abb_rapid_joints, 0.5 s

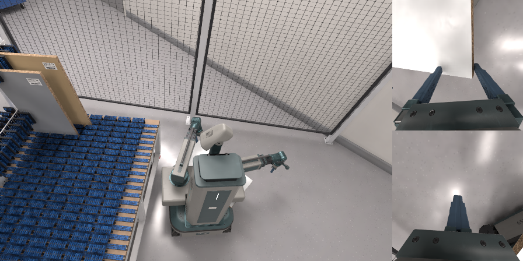R joints 79 15 35 0 -88 -124, 140 -620 258, 1 -3 -100, -70 71 -3, 0. L joints -19 37 37 20 -103 -25, 419 -45 279, -33 -24 -91, 66 64 -41, 80. Torso joints 7. Camera -801 306 2076, 60 -14 -79, -10 -99 10
T_ROB_R: MoveAbsJ [78.7,15.3,35.4,0.1,-88.2,-123.6], vmax, fine, tool0;
T_ROB_R: g_MoveTo 0.0;
T_ROB_L: MoveAbsJ [-19.4,37.3,37.1,20.2,-103.5,-24.9], vmax, fine, tool0;
T_ROB_L: g_MoveTo 80.0;
Set_torso [6.8];

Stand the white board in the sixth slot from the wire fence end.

T_ROB_L: MoveAbsJ [-25.5,53.8,53.7,21.5,-102.4,-24.5], vmax, fine, tool0;
T_ROB_L: g_MoveTo 79.5;
